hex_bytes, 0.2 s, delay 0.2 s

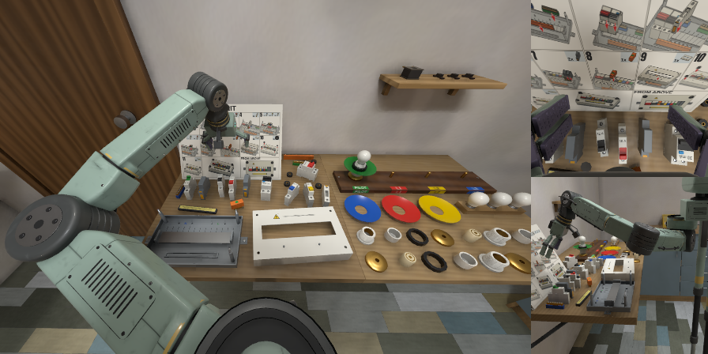R -134 348 560, 1 88 47, 100 0 0, 120. Base. Head 0 42. Camera 516, 0 67 74, 100 0 0

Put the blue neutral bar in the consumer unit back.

7FF74A7FE800800800000800800800800800
